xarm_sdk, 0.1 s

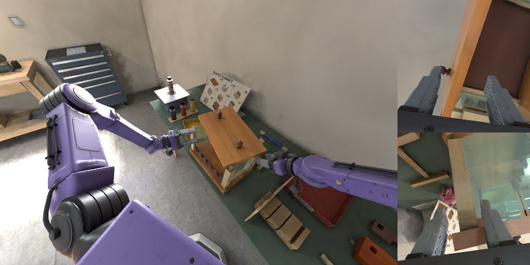R 544 -56 230, 40 58 -71, -82 57 0, 46. L 497 286 241, 71 -71 2, -5 -8 -100, 60. Base. Camera 119 40 749, 59 34 -73, 50 -87 0
right.set_servo_cartesian([544.1, -56.0, 229.5, 179.8, 44.8, -124.6])
right.set_gripper_position(417)
left.set_servo_cartesian([497.3, 285.8, 241.3, -88.9, -5.1, -135.0])
left.set_gripper_position(544)
base.move(0.0, 0.0, 0.0)

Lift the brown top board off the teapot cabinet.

right.set_servo_cartesian([544.1, -56.3, 228.9, 179.9, 45.0, -124.6])
left.set_servo_cartesian([506.9, 254.6, 239.5, -85.9, 0.9, -138.1])
